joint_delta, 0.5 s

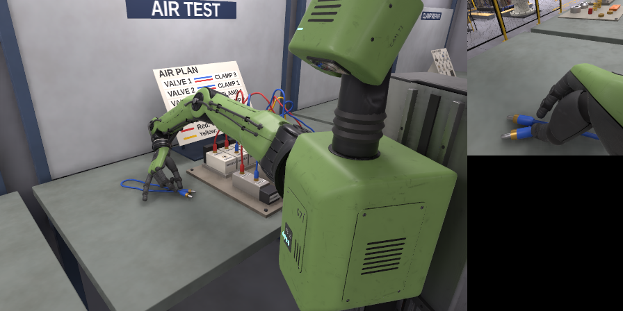R joints -63 109 44 101 87, 297 -537 872, -48 40 -78, 65 76 -1, 0, tips 19 35 125, 21 59 126, 6 33 91, -18 144 97. Torso joints 572. Base. Camera 300 370 1361, -19 -90 -39, -98 20 0

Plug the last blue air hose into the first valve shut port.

R497506509498455500t500500500i500500500r500499500 B500500500
